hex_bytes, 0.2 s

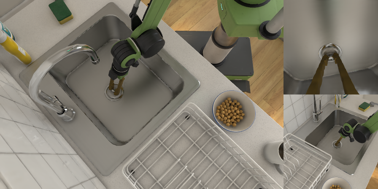R -129 975 295, -25 94 -24, 69 0 -73, 19. Camera 1744, 0 96 27, 100 0 0

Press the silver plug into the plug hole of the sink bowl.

7F88007E8800800800FFD
